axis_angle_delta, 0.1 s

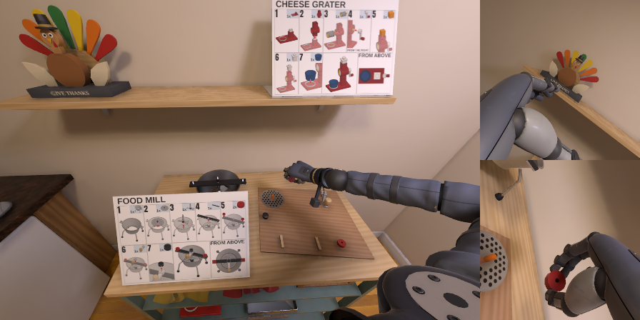R 540 -459 154, 52 -26 -82, 77 55 31, 22, tips 15 26 125, 24 63 126, 6 62 125, -10 43 56, -22 42 51. L 373 329 550, 59 -80 -10, -78 -53 -33, 96, tips 15 12 123, 21 -106 124, 4 -106 125, -13 -107 122, -28 -104 102. Base. Camera 131 -34 646, 75 -31 -58, -39 -92 0

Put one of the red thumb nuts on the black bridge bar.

right position: 0.6 1.7 0.6; rotation: -0.38 0.24 0.89 6.7; gripper: 0.6; thumb: 0.3 1.4 -0.4; index: -0.2 -0.9 -0.3; middle: 0.0 -0.5 -0.2; ring: 0.0 0.0 0.1; little: 0.0 0.0 0.0
left position: 0.0 0.0 0.0
base: 0.0 0.0 0.0
